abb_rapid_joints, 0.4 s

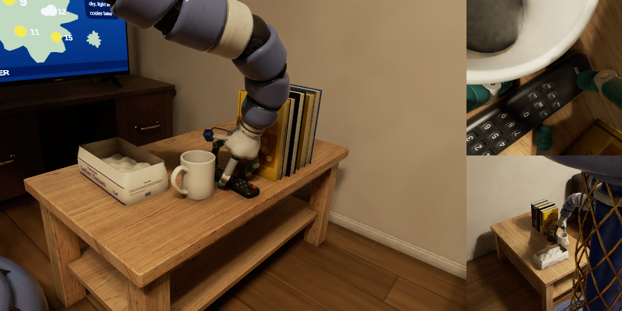R joints 6 11 9 10 41 -28 -55, 677 -275 25, 1 44 -90, 88 43 22, 71, tips 0 -43 146, 37 22 147, -38 22 146. Torso joints 480. Camera 79 -783 401, 72 58 -38, 65 -76 5
MoveAbsJ [6.0,10.9,9.3,9.6,40.8,-27.7,-54.9], vmax, fine, tool0;
g_MoveTo 70.7;
Set_thumb [0.0,-43.1,146.1];
Set_index [37.5,21.7,146.5];
Set_middle [-37.7,22.0,146.5];
Set_torso [479.8];

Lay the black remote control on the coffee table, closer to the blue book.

MoveAbsJ [6.2,11.2,9.3,9.3,40.7,-27.6,-55.7], vmax, fine, tool0;
g_MoveTo 56.0;
Set_thumb [0.0,-35.7,146.7];
Set_index [30.6,17.7,145.9];
Set_middle [-31.4,18.3,146.5];
